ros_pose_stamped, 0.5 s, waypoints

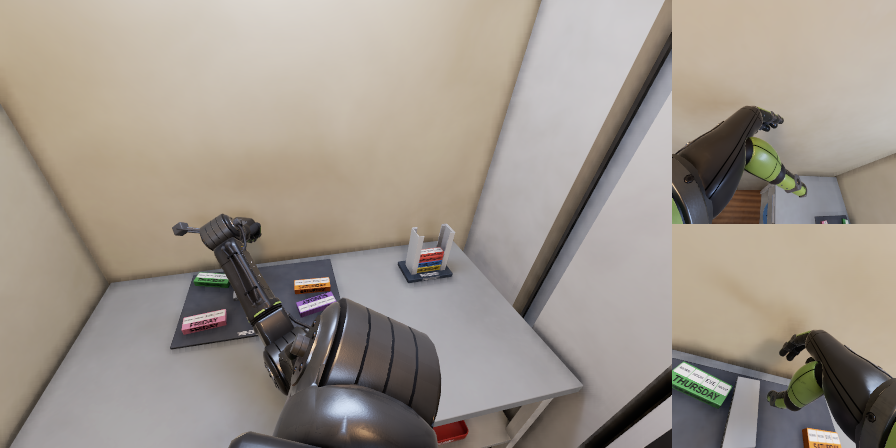R 424 -678 940, 14 -26 -96, 12 -95 28, 59, tips 15 10 124, 24 84 126, 6 84 125, -10 40 66, -22 39 60. L 435 44 1546, 43 -68 -59, -80 -59 10, 96, tips 15 12 123, 21 -106 124, 4 -106 125, -13 -107 122, -28 -104 102. Base. Head -79 33. Camera 39 -89 1448, 16 -82 -55, -98 -19 0
right_pose: {position: {x: 0.4244, y: -0.6784, z: 0.9401}, orientation: {x: 0.987, y: 0.067, z: 0.059, w: 0.135}}
right_gripper: {position: 0.0590}
right_thumb: {thumb_x: 0.0150, thumb_y: 0.0098, thumb_z: 0.1244}
right_index: {index_x: 0.0237, index_y: 0.0836, index_z: 0.1256}
right_middle: {middle_x: 0.0063, middle_y: 0.0840, middle_z: 0.1254}
right_ring: {ring_x: -0.0100, ring_y: 0.0402, ring_z: 0.0660}
right_little: {little_x: -0.0216, little_y: 0.0388, little_z: 0.0600}
left_pose: {position: {x: 0.4346, y: 0.0440, z: 1.5456}, orientation: {x: 0.805, y: -0.382, z: 0.383, w: 0.242}}
left_gripper: {position: 0.0960}
left_thumb: {thumb_x: 0.0150, thumb_y: 0.0120, thumb_z: 0.1231}
left_index: {index_x: 0.0211, index_y: -0.1057, index_z: 0.1242}
left_middle: {middle_x: 0.0040, middle_y: -0.1062, middle_z: 0.1253}
left_ring: {ring_x: -0.0126, ring_y: -0.1069, ring_z: 0.1215}
left_little: {little_x: -0.0281, little_y: -0.1044, little_z: 0.1022}
base: {forward: 0.0000, left: 0.0000, turn_left: 0.000}
head: {pan: -1.379, tilt: 0.583}

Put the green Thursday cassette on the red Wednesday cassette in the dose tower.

right_pose: {position: {x: 0.5305, y: -0.6476, z: 0.9051}, orientation: {x: 0.996, y: 0.056, z: 0.017, w: 0.071}}
right_gripper: {position: 0.0592}
right_thumb: {thumb_x: 0.0150, thumb_y: 0.0099, thumb_z: 0.1244}
right_middle: {middle_x: 0.0063, middle_y: 0.0843, middle_z: 0.1252}
right_ring: {ring_x: -0.0100, ring_y: 0.0403, ring_z: 0.0662}
right_little: {little_x: -0.0213, little_y: 0.0387, little_z: 0.0600}
left_pose: {position: {x: 0.4340, y: 0.0439, z: 1.5458}, orientation: {x: 0.804, y: -0.383, z: 0.385, w: 0.242}}
base: {forward: -0.0001, left: 0.0001, turn_left: 0.000}
head: {pan: -1.378, tilt: 0.583}
